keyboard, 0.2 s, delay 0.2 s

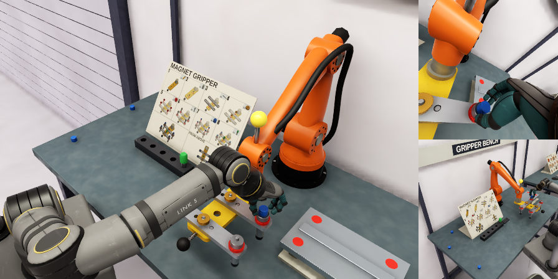R 136 593 526, -2 100 9, 96 -1 30, 30, tips 13 18 104, 18 60 105, 3 61 105. Base. Camera 782, 1 60 80, 100 -1 0

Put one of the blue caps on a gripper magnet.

> r6
